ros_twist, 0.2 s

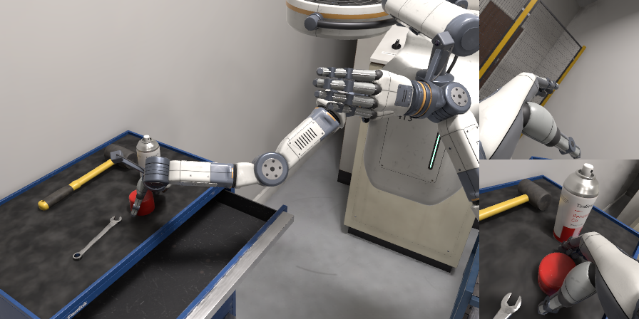R 396 -600 990, 18 -38 -91, -91 -42 0, 94, tips 15 -8 124, 21 100 125, 4 101 125, -12 102 122, -28 101 104. L 394 -106 1450, 24 -97 -1, -89 -22 -40, 96, tips 15 12 123, 21 -106 124, 4 -106 125, -13 -107 122, -28 -104 102. Camera 1045 152 1727, -70 -47 -54, -55 83 0

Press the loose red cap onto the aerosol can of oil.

right_twist: {linear: {x: 0.000, y: 0.000, z: 0.000}, angular: {x: 0.00, y: 0.00, z: 0.00}}
right_gripper: {position: 0.083}
right_thumb: {thumb_x: 0.001, thumb_y: 0.030, thumb_z: -0.001}
right_index: {index_x: 0.000, index_y: -0.011, index_z: -0.002}
right_middle: {middle_x: 0.000, middle_y: -0.024, middle_z: 0.000}
right_ring: {ring_x: 0.000, ring_y: -0.020, ring_z: 0.000}
right_little: {little_x: 0.000, little_y: -0.016, little_z: 0.006}
left_twist: {linear: {x: 0.000, y: 0.000, z: 0.000}, angular: {x: 0.00, y: 0.00, z: 0.00}}
left_gripper: {position: 0.096}
left_thumb: {thumb_x: 0.000, thumb_y: 0.000, thumb_z: 0.000}
left_index: {index_x: 0.000, index_y: 0.000, index_z: 0.000}
left_middle: {middle_x: 0.000, middle_y: 0.000, middle_z: 0.000}
left_ring: {ring_x: 0.000, ring_y: 0.000, ring_z: 0.000}
left_little: {little_x: 0.000, little_y: 0.000, little_z: 0.000}
